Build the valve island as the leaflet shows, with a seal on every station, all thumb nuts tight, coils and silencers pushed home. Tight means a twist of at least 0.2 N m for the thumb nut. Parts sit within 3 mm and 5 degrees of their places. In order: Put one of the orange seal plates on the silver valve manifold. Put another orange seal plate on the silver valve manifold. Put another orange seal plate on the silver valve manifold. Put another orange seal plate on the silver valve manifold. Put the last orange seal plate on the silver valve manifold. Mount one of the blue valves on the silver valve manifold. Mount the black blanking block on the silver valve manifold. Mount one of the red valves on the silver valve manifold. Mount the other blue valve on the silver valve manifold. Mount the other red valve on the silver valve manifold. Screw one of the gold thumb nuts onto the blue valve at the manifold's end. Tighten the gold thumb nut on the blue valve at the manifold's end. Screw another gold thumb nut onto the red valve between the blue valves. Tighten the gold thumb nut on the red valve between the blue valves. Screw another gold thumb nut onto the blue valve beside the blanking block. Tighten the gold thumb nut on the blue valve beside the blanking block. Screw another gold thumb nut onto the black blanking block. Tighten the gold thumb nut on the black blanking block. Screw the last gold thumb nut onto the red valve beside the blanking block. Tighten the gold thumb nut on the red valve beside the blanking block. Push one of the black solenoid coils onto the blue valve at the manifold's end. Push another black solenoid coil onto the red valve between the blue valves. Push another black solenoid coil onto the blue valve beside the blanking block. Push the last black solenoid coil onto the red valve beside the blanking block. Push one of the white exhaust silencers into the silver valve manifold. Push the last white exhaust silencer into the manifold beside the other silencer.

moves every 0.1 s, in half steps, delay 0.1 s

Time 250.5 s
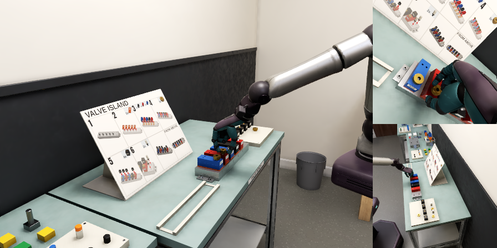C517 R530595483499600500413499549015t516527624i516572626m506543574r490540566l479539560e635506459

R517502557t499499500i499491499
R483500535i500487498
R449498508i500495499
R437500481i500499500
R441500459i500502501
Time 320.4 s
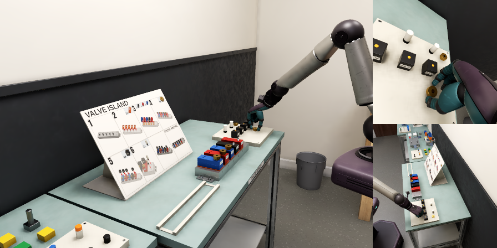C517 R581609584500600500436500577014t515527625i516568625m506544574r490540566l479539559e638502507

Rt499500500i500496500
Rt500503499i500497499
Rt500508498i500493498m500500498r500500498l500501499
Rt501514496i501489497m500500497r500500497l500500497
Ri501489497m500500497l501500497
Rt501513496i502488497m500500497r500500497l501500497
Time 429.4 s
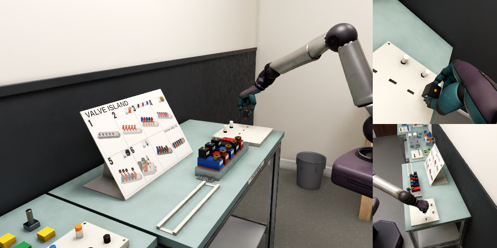C517 R570590591500600500413500550013t515526624i515566625m506544563r490542557l478542551e635504509

R437494369
R437496367
R437498367
R437498367e497494434
R437498367
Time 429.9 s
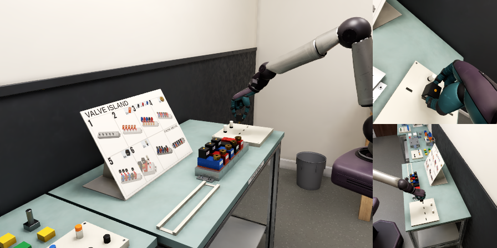C517 R557588566500600500413500550014t515526624i515566625m506545563r490542556l478542551e638500496

R437498367
R437498367
R440498374
R444496383
R456498405
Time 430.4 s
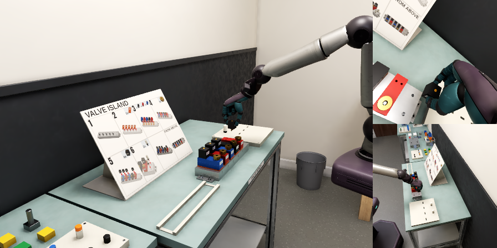C517 R543588537500600500413500550014t515526624i515566625m506545563r490542556l478542551e636501481

R470498435
R483502462
R493504482
R499508494
R502508498
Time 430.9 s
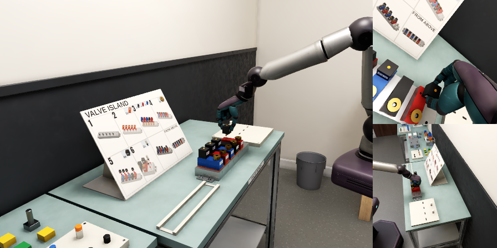C517 R537589527500600500414500550014t515526624i515566625m506545563r490542556l478542551e635501477

R502506498
R502504498
hold
hold
hold
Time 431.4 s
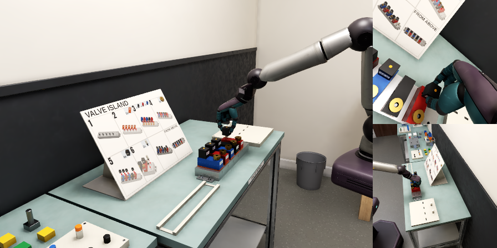C517 R537590526500600500413500550014t515526624i515566625m506545563r490542556l478542551e634502477

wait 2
R502500498
R502502498502498500500
R504504499
R504508499
R504510501
R502512500
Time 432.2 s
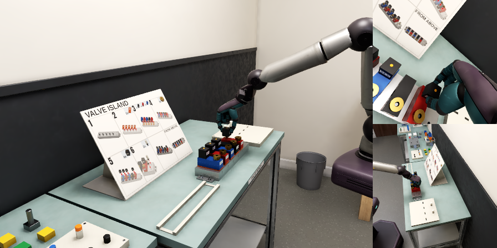C517 R537591526500600501413499549014t515526624i515566625m506545563r490542556l478542551e634502477

R502510500
R502508498t500517495r500501499
hold
hold
hold
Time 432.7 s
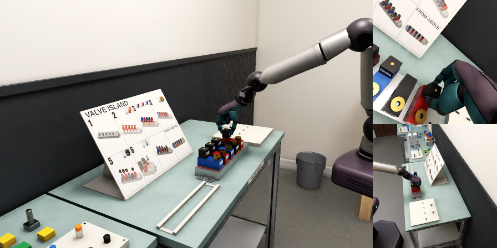C517 R537593526500600501413499549014t514527624i515566625m506545563r490543556l478542551e633502477

hold
R504504501
R504508501
R504512501
R504516501
R504520499
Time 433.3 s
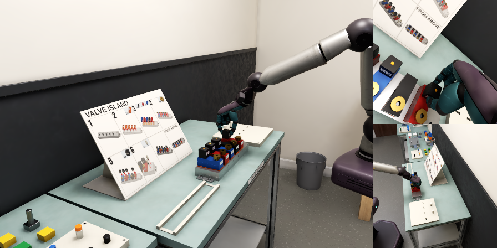C517 R537593526500600501413499549013t514527624i515566625m506545563r490543556l478542551e633502477

R504524499
R504524499
R506524499
hold
hold
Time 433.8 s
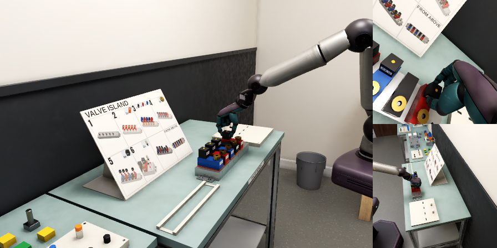C517 R537595526499600501413499549013t514527624i515566625m506545563r490543556l478542551e632503477

R504516499
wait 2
R504510499
R504504499
R504500501
R504496501t501512497i502487497
R504496501t501504499i501496499
Rt500499500i500501500
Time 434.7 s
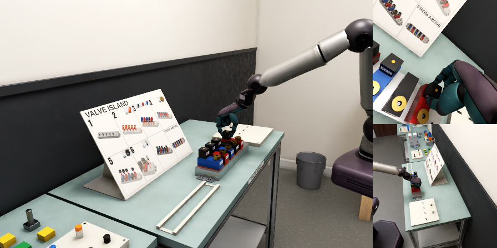C517 R537595526500600501413499549014t514527624i515566625m506545563r490543556l478542551e632503477

Rt500497500i500503500
Rt500495500i500504500
hold
Rt500498500i500503500m500500501r500500501l500500501
Rt500499500i500503500m500499505r500498504l501498503
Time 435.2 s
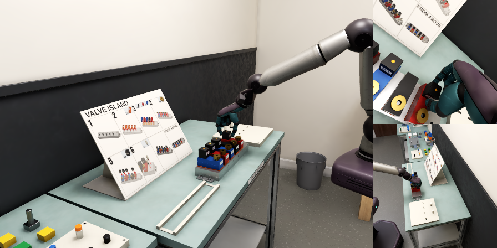C517 R538595526500600501413499549021t514522624i515571625m506545563r490543556l478542551e632502478

Rt500499501m500498507r500497505l501498506
Rt501499501m500499507r500498506l500499503
R502496498m500500506l501498503
R502492498t501499500m500501504l501498503
R502484498m500500502r500500502
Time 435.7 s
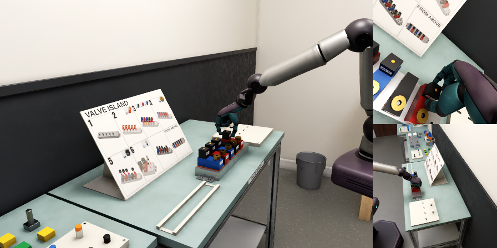C517 R538595526500600501413500549023t515520625i515574625m506543572r490540563l479540556e632502478

R502472500m500500502r500500502l500500502
R502462500m500500501r500500502
R502466500r500500502l500501501
R504478503t500505500i500495500
R503488513t500505499
